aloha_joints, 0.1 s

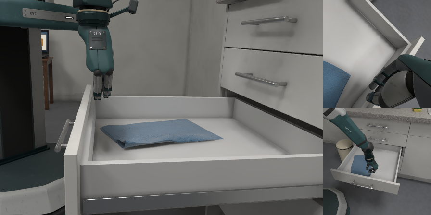R joints 17 47 103 26 27, 529 -111 623, -37 40 -84, 62 -57 -55, 6, tips 15 36 124, 21 57 125, 4 57 125. Torso joints 456. Camera 972 -556 738, -53 82 -23, 83 55 5
[0.292, 0.816, 1.790, 0.459, 0.474, 0.06, 0.015, 0.036, 0.124, 0.021, 0.057, 0.125, 0.004, 0.057, 0.125, 0.456]

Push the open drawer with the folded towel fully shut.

[0.361, 0.801, 1.824, 0.471, 0.561, 0.06, 0.015, 0.036, 0.124, 0.022, 0.057, 0.125, 0.004, 0.057, 0.125, 0.456]
